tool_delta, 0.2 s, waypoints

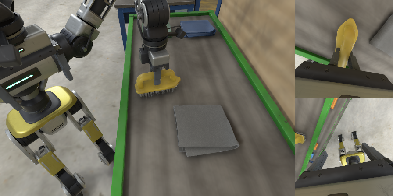R -242 262 266, 0 100 0, -69 0 -72, 110. L 11 383 424, 0 100 -1, 27 -1 -96, 26. Camera 1449, -3 75 66, 100 4 0

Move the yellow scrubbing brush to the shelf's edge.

L500499506500500500475
